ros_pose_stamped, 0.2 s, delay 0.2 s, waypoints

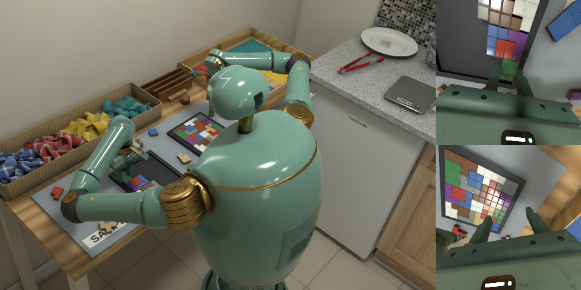R 499 -319 93, 0 0 -100, 61 -79 0, 72. L 486 124 36, 0 -1 -100, 0 100 -1, 31. Base. Camera -439 812 1215, 46 -59 -67, -73 -67 9
right_pose: {position: {x: 0.4986, y: -0.3195, z: 0.0929}, orientation: {x: 0.946, y: 0.323, z: -0.002, w: 0.000}}
right_gripper: {position: 0.0719}
left_pose: {position: {x: 0.4857, y: 0.1236, z: 0.0358}, orientation: {x: 0.002, y: 1.000, z: -0.003, w: 0.001}}
left_gripper: {position: 0.0308}
base: {forward: 0.0000, left: 0.0000, turn_left: 0.000}

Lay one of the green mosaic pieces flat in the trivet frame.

right_pose: {position: {x: 0.4986, y: -0.3194, z: 0.0926}, orientation: {x: 0.946, y: 0.323, z: -0.001, w: 0.000}}
left_pose: {position: {x: 0.4827, y: 0.1234, z: 0.0360}, orientation: {x: 0.000, y: 1.000, z: -0.004, w: -0.002}}
left_gripper: {position: 0.0280}
base: {forward: 0.0002, left: 0.0002, turn_left: 0.000}
